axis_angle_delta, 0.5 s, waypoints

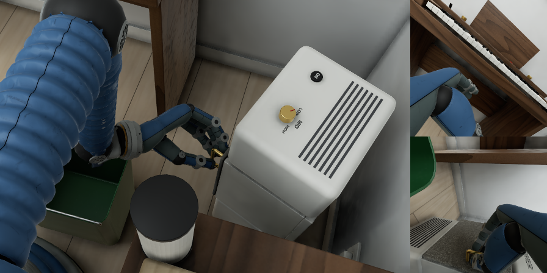R 587 -430 374, -7 -86 -50, 100 -8 0, 7, tips 26 54 198, 37 89 200, 7 85 200, -22 87 194. L 600 180 613, 36 -87 -33, -92 -39 5, 154, tips 26 17 196, 37 -167 198, 7 -168 200, -22 -169 194. Camera 131 -488 1441, 42 7 -90, 29 -96 6

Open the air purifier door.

right position: 3.7 5.6 0.0; rotation: -0.07 -0.04 1.00 5.8; gripper: 0.0; thumb: 0.3 3.0 -1.0; index: -0.1 -1.6 -0.7; middle: 0.1 -0.8 -0.5; ring: 0.0 -0.6 0.0
left position: 0.0 0.0 0.0; thumb: 0.0 0.0 0.0; index: 0.0 0.0 0.0; middle: 0.0 0.0 0.0
